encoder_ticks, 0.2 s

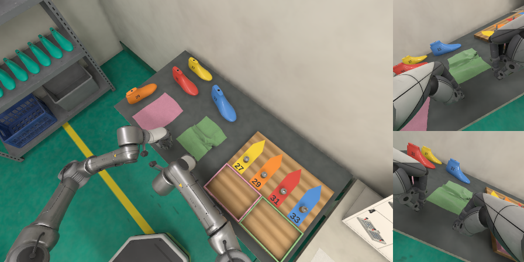R joints 83 19 -69 81 -133 78 -87, 644 151 45, 2 23 -97, 99 -14 -1, 0, tips 18 46 134, 18 54 135, 7 48 68, -11 46 60. L joints 32 45 -20 114 49 -82 40, 660 267 44, -4 -22 -97, -99 13 1, 0, tips 18 -46 134, 18 -56 135, 7 -48 67, -11 -47 60. Torso joints 607. Base. Camera 536 -105 978, 26 31 -91, 65 -76 -7
2992,2261,1259,2969,537,2937,1053,0,18,46,134,18,54,135,7,48,68,-11,46,60,2415,2564,1826,3340,2602,1117,2498,0,18,-46,134,18,-56,135,7,-48,67,-11,-47,60,607,0,0,2048

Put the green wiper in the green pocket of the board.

2990,2260,1263,2934,557,2919,1015,0,17,46,133,18,55,134,7,47,77,-11,44,68,2441,2557,1813,3306,2605,1107,2495,0,17,-46,133,18,-56,134,7,-47,75,-11,-44,67,607,0,0,2048
